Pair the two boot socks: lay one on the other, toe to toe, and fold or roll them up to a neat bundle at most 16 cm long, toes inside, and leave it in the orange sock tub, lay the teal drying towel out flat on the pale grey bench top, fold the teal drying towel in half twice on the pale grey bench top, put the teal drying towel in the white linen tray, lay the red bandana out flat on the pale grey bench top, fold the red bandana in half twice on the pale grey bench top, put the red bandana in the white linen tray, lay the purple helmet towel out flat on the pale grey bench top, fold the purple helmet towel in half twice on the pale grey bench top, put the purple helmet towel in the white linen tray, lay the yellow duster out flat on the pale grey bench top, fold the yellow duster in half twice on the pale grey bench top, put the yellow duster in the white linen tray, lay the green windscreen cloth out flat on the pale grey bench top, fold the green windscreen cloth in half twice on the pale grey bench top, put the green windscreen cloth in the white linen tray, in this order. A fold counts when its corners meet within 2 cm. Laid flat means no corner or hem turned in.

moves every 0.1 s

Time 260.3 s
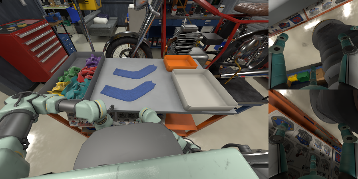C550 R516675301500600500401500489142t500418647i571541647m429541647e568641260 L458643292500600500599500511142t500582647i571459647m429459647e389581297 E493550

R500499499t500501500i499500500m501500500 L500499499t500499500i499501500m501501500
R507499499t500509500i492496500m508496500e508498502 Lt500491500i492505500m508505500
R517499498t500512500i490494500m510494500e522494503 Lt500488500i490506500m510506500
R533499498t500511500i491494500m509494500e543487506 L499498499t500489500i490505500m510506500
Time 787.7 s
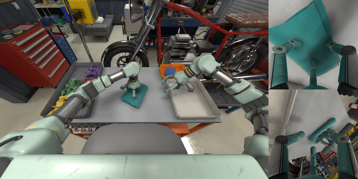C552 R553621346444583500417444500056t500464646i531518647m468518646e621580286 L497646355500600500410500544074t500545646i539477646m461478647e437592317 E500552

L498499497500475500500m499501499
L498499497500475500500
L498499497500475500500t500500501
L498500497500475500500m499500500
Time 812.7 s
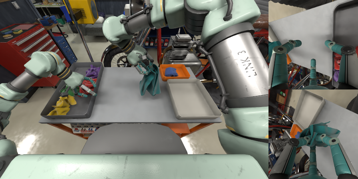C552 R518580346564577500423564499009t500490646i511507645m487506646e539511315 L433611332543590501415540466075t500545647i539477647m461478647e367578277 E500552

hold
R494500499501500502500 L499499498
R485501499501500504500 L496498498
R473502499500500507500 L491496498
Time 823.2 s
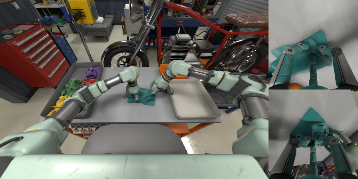C552 R531632346459591500409459500009t500492645i512509646m487507646e609571302 L497646345506600500400506504024t500517647i519490647m482490647e431598313 E500552

Lt500495500m506503499
Lt500495500i494503499m506503499
Lt500494500i493503499m506504499
Lt500494500i493503499m506504499
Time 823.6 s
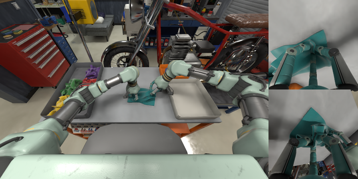C552 R531632346459591500409459500009t500492645i512509646m487507646e609571302 L497646345506600500400506504017t500513647i516491648m485491648e431598313 E500552

Lt500493500i497501499m504503499
Lt500493499m502502498
Lt500492498
L498499499t500492496i490506496m510507495
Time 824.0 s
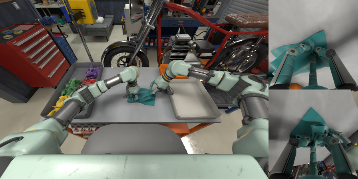C552 R531632346459591500409459500009t500492645i512509646m487507646e609571302 L497646345506600500400506504013t500507648i515491648m485490648e431598313 E500552

L498496499t500487492i483510490m518512490
L497493499t500483489i476514485m525516485
L496492499
L496491499m522515485
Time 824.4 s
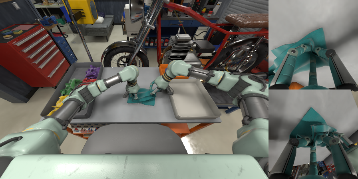C552 R531632346459591500409459500009t500492645i512509646m487507646e609571302 L496644345506600500400506504007t500506647i512493647m489492647e431597314 E500552

L496491499
L497492499
L498494499
hold
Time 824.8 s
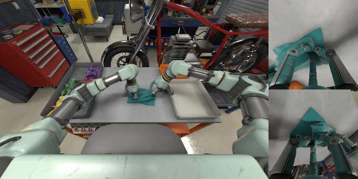C552 R531632346459591500409459500009t500492645i512509646m487507646e609571302 L496642345506600500400506504007t500506647i512493647m489492647e430595314 E500552

hold
hold
R500500497500501500500 L499497499
R500502494500502499500 L499496498
R501504491500504498500 L499495498
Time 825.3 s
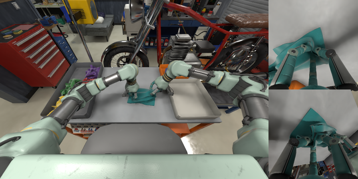C552 R531633345459591500409459501009t500492645i512508646m487507646e610571302 L496642345506600500400506504007t500506647i512493647m489492647e430595314 E500552

R501506488500505497500 L499494498
R501507488500506496500 L499494498
R501508488500506496500 L499494498
R500509489500507496500
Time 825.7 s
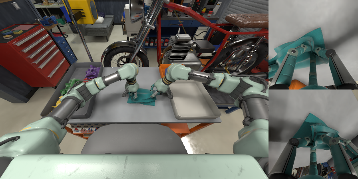C552 R532636342463593503407463507009t500492645i512508646m488507646e610571301 L496641345506600500400506504007t500506647i512493647m489492647e429594315 E500552

R500510490499506496500 L499497498
R500511491499506497500m526485481
R500511492500505497500 L499498498
R500512493500505498500 L499498498
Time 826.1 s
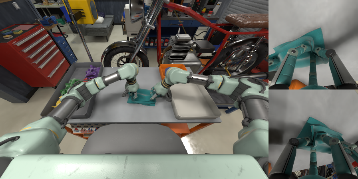C552 R533640340467594504407467513009t500492645i512508646m488508647e611572301 L496640345506600500400506504007t500506647i512493647m489492647e429594315 E500552

R500512493500505498500 L500498498
R499511494500504498500
R499508496500503499500
R499504498500502499500
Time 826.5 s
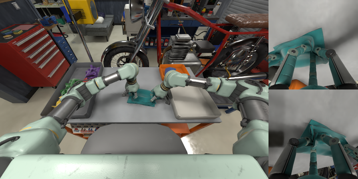C552 R533643338469595505407468517009t500492645i512508646m488508646e610574300 L496640345506600500400506504007t500506647i512493647m489492647e429593315 E500552

R499501499
hold
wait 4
R498499499
hold
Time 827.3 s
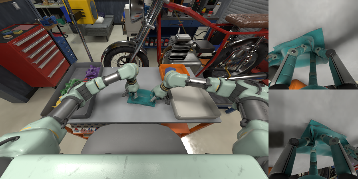C552 R533644338469595506407469518009t500492645i512508646m488508646e610575300 L496640345506600500400506504007t500506647i512493647m489492647e429593315 E500552

hold
hold
R499497498
R499494497
R499491496 L498499498
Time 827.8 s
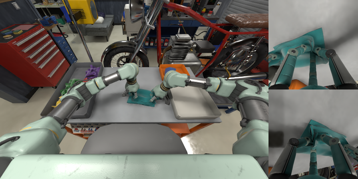C552 R532643338469595506407469518009t500492645i512508646m488508646e610574301 L496640345506600500400506504007t500506647i512493647m489492647e429593315 E500552

R499490495
R498490493
R497492491 L498498498
R496496489 L498498498
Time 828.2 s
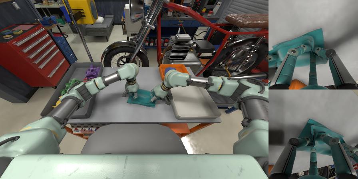C552 R532641336469595506407469518009t500492645i512508646m488508646e611573300 L496640344506600500400506504007t500506647i512493647m489492647e429594315 E500552

R496499489 L497498498
R497503490
R498506493 L497499498
R498508495 L497498498
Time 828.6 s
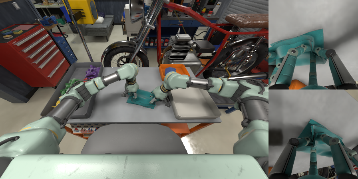C552 R531642334469595506407469518009t500492645i512508646m488508646e611573300 L495640344506600500400506504007t500506647i512493647m489492647e429593315 E500552

R499509498
R499508499
R499506499
hold
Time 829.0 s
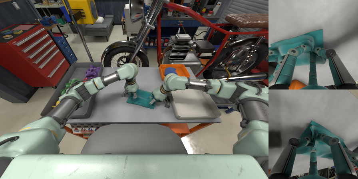C552 R531645333469595506407469518009t500492645i512508646m488508646e611575300 L495640344506600500400506504007t500506647i512493647m489492647e428593315 E500552

hold
L499499499
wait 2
R499501499
R499502499
hold
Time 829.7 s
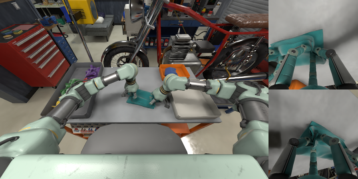C552 R531645333469595506407469518009t500492645i512508646m488508646e611576300 L495640344506600500400506504007t500506647i512493647m489492647e428593315 E500552

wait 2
Rt500515491i479487486m522486484
Rt500498498i494496495m507495494
Rt500479501i512506500m488506499
Rt500473502i518510501m482510500
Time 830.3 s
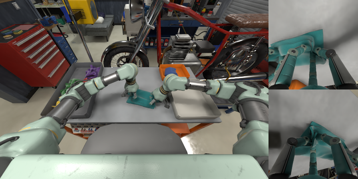C552 R531645333469595506407469518016t500486645i515508645m485508646e611576300 L495640344506600500400506504007t500506647i512493647m489492647e428593315 E500552

Rt500473502i520512502m480512501
Rt500487500i513508501m487508501
Rt500497499i505503500m495503500
Rt500502500
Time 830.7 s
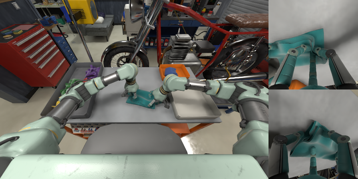C552 R531646333469595506407469518059t500463646i532518646m468519646e610576300 L495640344506600500400506504007t500506647i512493647m489492647e428593315 E500552

Ri499500500m501499500
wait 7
R501495498
R502491498
R505485498500500501500
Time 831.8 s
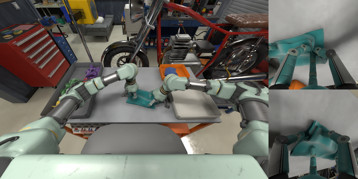C552 R531645333469595506407469518057t500464647i532518646m468518646e611575299 L495640344506600500400506504007t500506647i512493647m489492647e428593315 E500552

R508482498500500502500
R511480498501500503500
R513480497501500504500
R514481498501500505500
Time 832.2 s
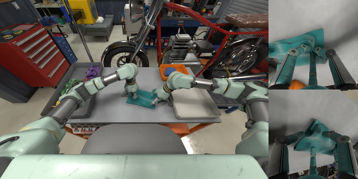C552 R534640333467594506407466518057t500464647i532518646m468518646e615572296 L495640344506600500400506504007t500506647i512493647m489492647e428593315 E500552

R516483498501500506500
R517484499501500506500
R518485499501500505500
R516488499501500504500
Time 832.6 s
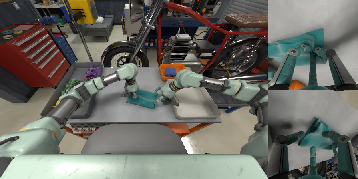C552 R540634333461592507410460517057t500464647i532518646m468518646e621570290 L495640344506600500400506504007t500506647i512493647m489492647e428593315 E500552

R512491499
R507495499500500502500
hold
hold
